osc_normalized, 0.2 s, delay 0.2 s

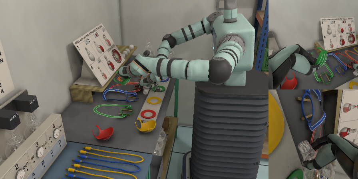R 477 -53 829, -4 -62 -78, 100 -7 0, 36, tips 13 12 105, 21 58 106, 5 63 106. L 502 313 1081, -7 -70 -71, -99 10 0, 0, tips 11 -32 103, 19 -39 105, 5 -41 105. Base. Camera 270 1400 1596, 17 -87 -47, -98 -17 -5

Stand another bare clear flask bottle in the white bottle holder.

[0.001, 0.005, 0.090, 0.000, 0.000, 0.000, 0.60, 0.006, 0.048, -0.025, -0.007, -0.027, -0.013, 0.000, -0.024, -0.013, 0.000, 0.000, 0.000, 0.000, 0.000, 0.000, 1.00, 0.000, 0.000, 0.000, 0.000, 0.000, 0.000, 0.000, 0.000, 0.000, 0.000, 0.000, 0.000]
